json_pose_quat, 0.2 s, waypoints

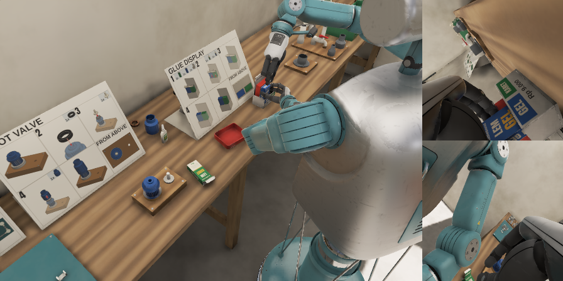R 385 138 1085, -13 18 -97, -63 74 22, 3, tips 15 34 124, 16 60 125, 6 44 74. L 630 -16 840, 86 49 -16, -49 87 0, 35, tips 15 -21 124, 21 -70 125, 5 -71 125. Base. Camera -311 590 1628, 66 -25 -71, -35 -94 0
{"right": {"position": [0.385, 0.138, 1.085], "rotation": [0.031, 0.344, -0.932, -0.108], "gripper": 0.003, "thumb": [0.015, 0.034, 0.124], "index": [0.016, 0.060, 0.125], "middle": [0.006, 0.044, 0.074]}, "left": {"position": [0.630, -0.016, 0.840], "rotation": [0.626, -0.194, 0.737, 0.164], "gripper": 0.035, "thumb": [0.015, -0.021, 0.124], "index": [0.021, -0.070, 0.125], "middle": [0.005, -0.071, 0.125]}, "base": [0.000, 0.000, 0.000]}

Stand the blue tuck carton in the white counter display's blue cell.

{"right": {"position": [0.386, 0.138, 1.084], "gripper": 0.004, "index": [0.015, 0.060, 0.125]}, "left": {"position": [0.630, -0.016, 0.839], "rotation": [0.628, -0.194, 0.735, 0.165], "gripper": 0.020, "thumb": [0.017, -0.031, 0.122], "index": [0.021, -0.063, 0.124], "middle": [0.004, -0.067, 0.124]}}
